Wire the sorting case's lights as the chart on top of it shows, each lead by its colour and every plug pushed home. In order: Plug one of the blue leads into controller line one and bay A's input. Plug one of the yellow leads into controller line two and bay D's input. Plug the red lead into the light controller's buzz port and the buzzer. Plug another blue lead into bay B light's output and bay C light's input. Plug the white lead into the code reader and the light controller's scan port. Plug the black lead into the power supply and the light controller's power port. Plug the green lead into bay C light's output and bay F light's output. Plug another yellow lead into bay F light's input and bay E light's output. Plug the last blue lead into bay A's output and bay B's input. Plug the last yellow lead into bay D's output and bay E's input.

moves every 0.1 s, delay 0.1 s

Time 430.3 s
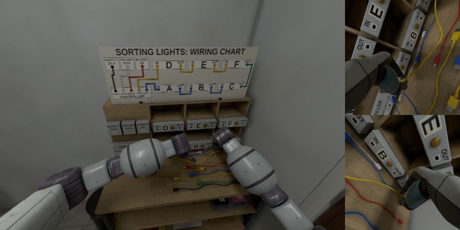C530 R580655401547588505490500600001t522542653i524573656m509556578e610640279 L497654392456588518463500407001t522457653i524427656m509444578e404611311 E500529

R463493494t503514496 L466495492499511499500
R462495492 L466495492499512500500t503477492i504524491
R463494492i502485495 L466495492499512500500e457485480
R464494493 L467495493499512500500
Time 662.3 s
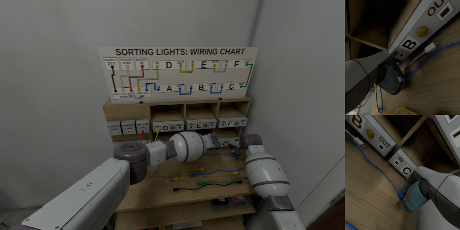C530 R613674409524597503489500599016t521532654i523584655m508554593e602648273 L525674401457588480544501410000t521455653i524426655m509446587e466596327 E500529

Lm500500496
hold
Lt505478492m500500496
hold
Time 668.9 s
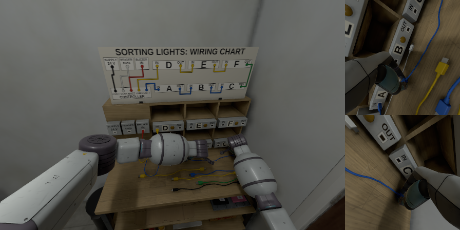C530 R614674411547588500501500600000t521544653i524574655m508554586e598649274 L525671400455588513472500404001t523456653i524425656m509444579e437589330 E500529

Rt503522492i504477491m500500496
R500500500t503516495i503483494m500500496
R500499500500499500500t502509498i502489497m500500496 L501499500500501500500
R500498500500497500500t502510497m500501497 L501497500500502500500
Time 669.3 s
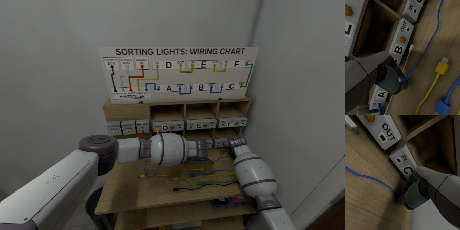C530 R614674410547588500501500600000t521544653i524574655m508554581e598649274 L525671400455588513472500404001t523456653i524425656m509444579e437589330 E500529

R500496499500496500500 L500496500500503500500
R500494499500495500500m500501499 L500495500500503500500
R500492499500494500500 L501494499500504500500
R500491499500493500500 L501493499500505500500
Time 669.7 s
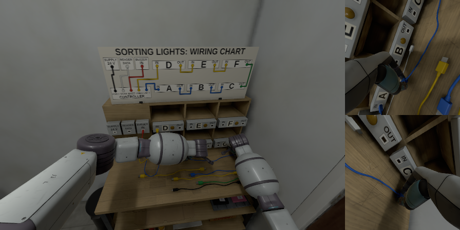C530 R614672410547588503494500600001t521544653i524575655m508556579e601648273 L525669400456588515468500405001t523456653i524425656m509444579e435588330 E500529

R500490499500492500500 L501492499500506500500
R500489499499490500500 L501491499500507500500
R501487499499489500500t502511497i502487496 L501489500500508500500
R500486498500489501500t502514496i502484495 L501489500500509500500e490488501
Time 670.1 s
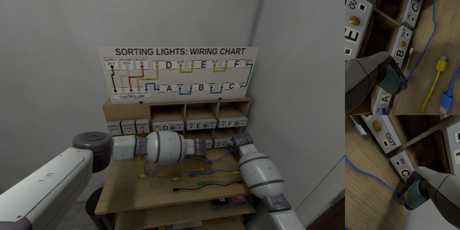C530 R614667410547588508481501598001t521544653i524575655m508556579e606646272 L526665400457588520459500409001t523456653i524425656m509444579e432585330 E500529

R500488498500489501500t503517495i503482494 L503490499500510500500
R501490498500491500500t503519493i503480492 L504491500500512500500t501488497i502513496
R500493497499492500500t503522492i503478491 L505494499499513500500t501490497i502512496
R500494497499493501500t503520493i503479492 L506495500499513500500t501488497i502513496
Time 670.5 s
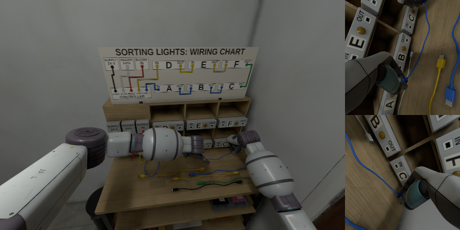C530 R614663410545588515467501594001t522544653i524574655m508556579e612644270 L528661400460588526445500417001t523456653i524425656m509444579e427581331 E500529

R500493498500493501500t503516495i503483494 L507494500500514499500t501486496i502516495
R500494498500493501500t503515495i503484495 L507495500500514499500t501488496i502513496e490491500
R501494497500493500500t502510497i502489497 L506494500500514500500
R500493498500493500500 L506493501500513500500t501486495i503516495
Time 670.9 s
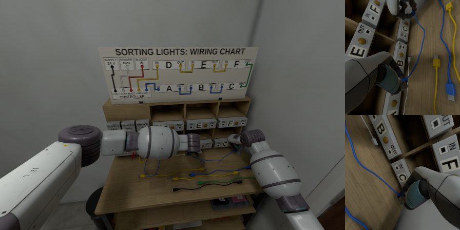C530 R613660409543588520457501590001t522544653i524574655m508556579e616642269 L531659400466588534429500429001t523456653i524425656m509444579e424578331 E500529

R499494498500494501500 L506494501499513499500t501484495i503518494
R500494498500494501500 L507494501499514499500t501486496i502516495
R500494497500493500500 L507493501500514499500t501489497i501513496
R500495497500493500500 L507494500500514500500t501486496i502516495
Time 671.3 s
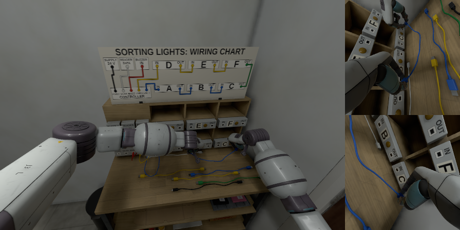C530 R613657408541588524449501586001t522543653i524575655m508556579e619641268 L534656401474588540416500445001t522456653i524425656m509444579e421575330 E500529

R499495498499493500500 L508495500499513500500t502484495i503518494e498487502
R500496498499494501500 L511496502499513499500t501486495i502515495
R500498498500496501500 L515497504500512499500t501484495i502518494
R499501498 L521501506500510500500t502482494i503520493
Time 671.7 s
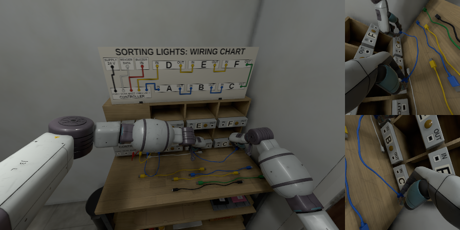C530 R613655407538588527441501581001t522543653i524575655m508556579e622639267 L539654402482588544407500462001t522456653i524426656m509444579e422570331 E500529

R499502499500499500500 L527502507500509500500t502483495i503518494
R499502499 L530502508499509500500t501490497i502512496m500500499e528493506
R500503499 L530503508500509500500t501488496i502514495
R499503499 L531502508500509499500t502485495i503516495
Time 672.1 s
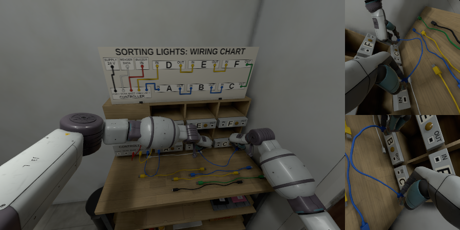C530 R612656406538588528440501580001t522543653i524575655m508556579e622639266 L550655405488588545403499475001t522456653i524426655m509444578e433568334 E500529

R499504498 L530505508500509499500t502482494i503518494
R498503499500501500500 L528505510500507500500t503480493i504521493m500500501e532498502
R498504500500503500500 L525509511500505500500t503478492i504523491
R498507502500505500500e490507501 L522514513500503500500t503477492i504524491
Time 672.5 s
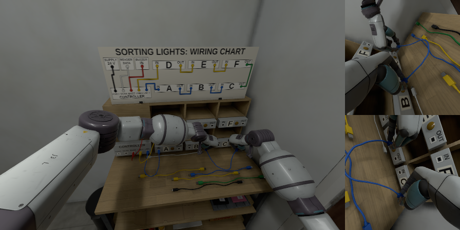C530 R612657406538588527441501581001t522543653i524575655m508556579e621640266 L563657409493588546401499486001t522456653i525426655m509444578e447568335 E500529

R498510502500507500500 L518520514
R497508503500509501500t502511497i502487496 L513517513
R497505503501510501500t501510497i501488496 L509509510501500499500
R498505502502511502500t502511497i502487496 L505505504
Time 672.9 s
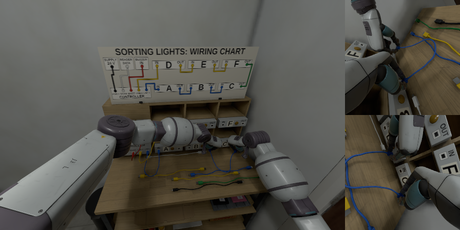C530 R611660407540589523450500587001t522543653i524574655m508556579e616644266 L570664414494589546401499488000t521456653i526426656m509444579e457574333 E500529

R498505501502513502500 Lt504480493i502521492
R498503501502513502500i502487496 Lt503487496i500514495m500500499
R498503502502513502500t502514496i502485495 L500499501t503490497i499511496
R499504502502513502500t502517494i502482493
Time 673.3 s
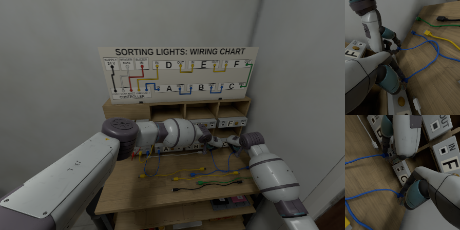C530 R611662408541590518467496594001t522543653i524574655m508556579e609647267 L571665415495588547401500488001t522456653i524426655m509444578e457575334 E500529

R500503502502513502500t503520493i503480492 L500500500
R499502502502512502500t503522492i504478491 L499500500
R498502501501512502500t503524491i504476490
R498503501501511502500 L500500500
